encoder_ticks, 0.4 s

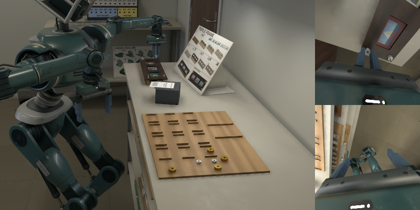R joints 118 72 -100 131 -73 97 -95, 320 -273 940, 0 0 -100, -44 -90 0, 110. L joints 79 107 -83 50 -86 89 -108, 131 794 863, 0 0 -100, -79 -62 0, 15. Torso joints 282. Base. Camera 977 -1362 1513, -33 86 -39, 93 37 3
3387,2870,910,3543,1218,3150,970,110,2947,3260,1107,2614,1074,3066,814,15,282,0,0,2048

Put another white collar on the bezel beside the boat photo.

3387,2871,910,3543,1218,3150,970,110,2951,3262,1072,2622,1093,3041,818,30,282,0,0,2048
